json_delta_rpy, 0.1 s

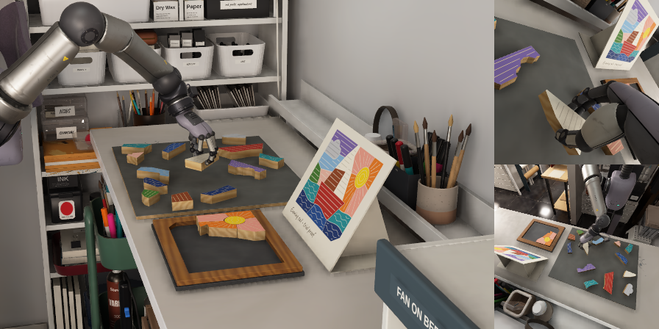R 535 -116 75, 4 11 -99, 54 -84 -7, 28, tips 13 18 104, 20 57 105, 5 60 105, -8 36 47. Base. Camera 120 -1895 675, 27 91 -32, 96 -28 0

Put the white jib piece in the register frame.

{"arm": {"position": {"x": -3.0, "y": -28.8, "z": -0.1}, "rotation": {"roll": 1.3, "pitch": 0.3, "yaw": -3.8}, "grip": 0.16}}
